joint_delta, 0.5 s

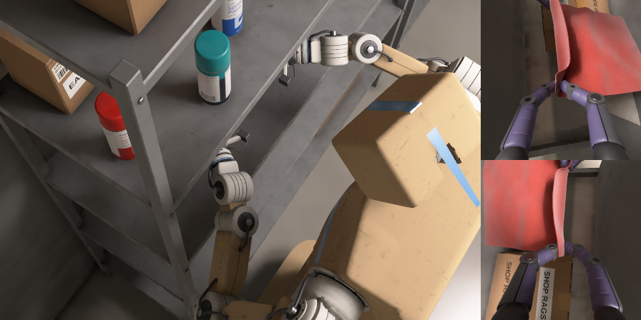R joints 8 30 -8 113 -29 -17 41, 520 -202 1183, 84 53 -14, 13 5 99, 0, tips 0 -2 146, 0 9 146. L joints 33 12 -65 100 23 -36 28, 520 -37 1181, 84 -52 -14, -13 6 -99, 0, tips 0 6 146, 0 -8 149. Torso joints 689. Camera 8 523 2578, 23 -34 -91, -83 -56 0

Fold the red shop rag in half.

R500500500500500500500500t500525484i500463475 L500500500500501501499501t500474484i500542470
